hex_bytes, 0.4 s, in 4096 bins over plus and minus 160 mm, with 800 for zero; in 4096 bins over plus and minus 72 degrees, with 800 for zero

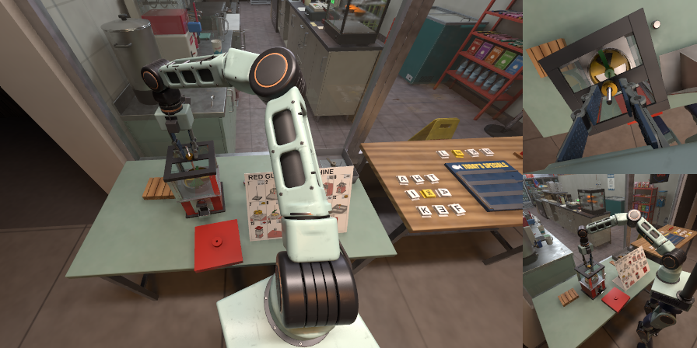R -272 509 550, 0 100 0, 100 0 5, 36. Base. Camera 823, 0 75 66, 100 0 0

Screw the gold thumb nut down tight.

7FF8028007FD7FD526FFE800800800
